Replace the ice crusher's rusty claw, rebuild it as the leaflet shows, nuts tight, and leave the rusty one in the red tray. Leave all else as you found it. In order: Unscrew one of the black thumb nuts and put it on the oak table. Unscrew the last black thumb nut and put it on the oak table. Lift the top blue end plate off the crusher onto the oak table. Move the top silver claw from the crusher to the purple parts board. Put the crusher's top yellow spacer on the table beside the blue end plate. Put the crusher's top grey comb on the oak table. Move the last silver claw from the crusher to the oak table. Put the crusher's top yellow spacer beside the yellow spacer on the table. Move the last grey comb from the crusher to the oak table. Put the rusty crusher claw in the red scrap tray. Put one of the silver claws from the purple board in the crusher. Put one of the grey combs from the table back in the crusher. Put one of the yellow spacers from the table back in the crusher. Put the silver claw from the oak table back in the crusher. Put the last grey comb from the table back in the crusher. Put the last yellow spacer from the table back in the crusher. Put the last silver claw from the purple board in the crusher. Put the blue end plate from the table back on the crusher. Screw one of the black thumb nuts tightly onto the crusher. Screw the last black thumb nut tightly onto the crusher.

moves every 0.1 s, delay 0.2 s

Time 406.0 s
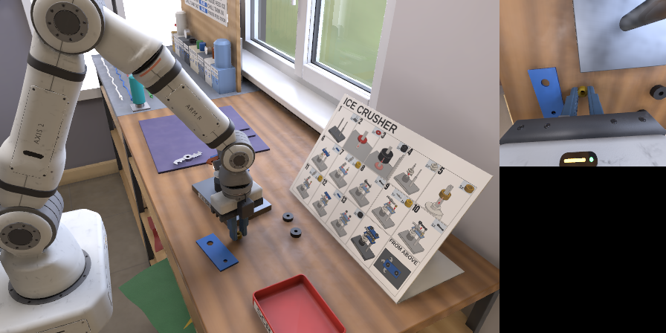C533 R493661416500600500582500557017e433532402

hold
R500501500
R500500500500500500515
R500500500500500500513
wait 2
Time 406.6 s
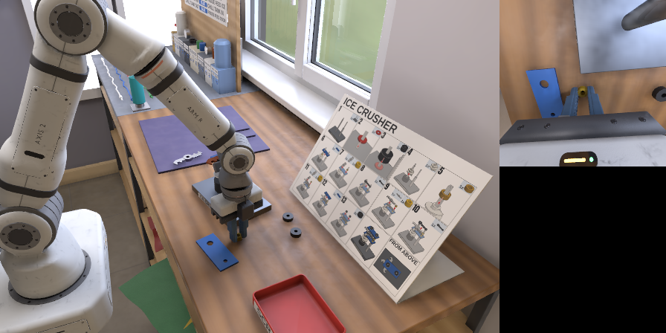C533 R493662416500600500582500557017e433532402

R500498500
R500492500
R500484501500500500508
R499470503
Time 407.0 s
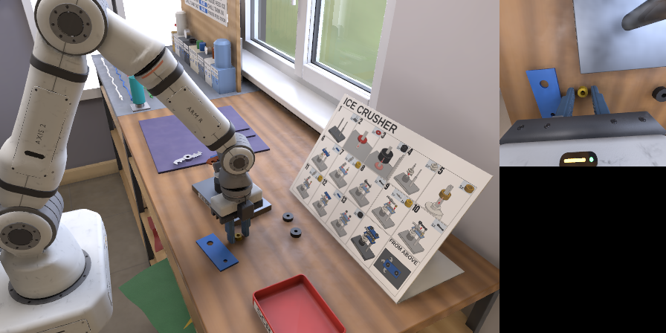C533 R493662416500600500582500557030e433532402

R498458505
R498449506
R498446508
R498445510
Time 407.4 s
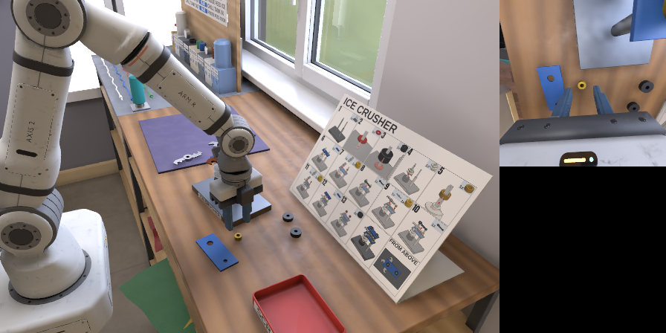C533 R493649418500600500582500557038e424529400

R497446512
R496450520
R495455529
R493466540
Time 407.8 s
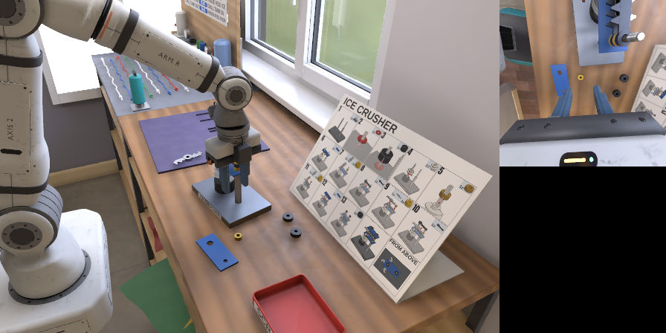C533 R492626422500600500582500557038e411525397

R491477547
R490488549
R491496545
R494503532
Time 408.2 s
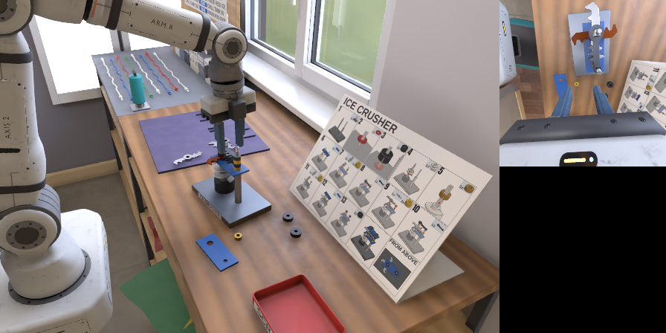C533 R489610438500600500582500557038e408524399

R497508518
R499506507
hold
hold
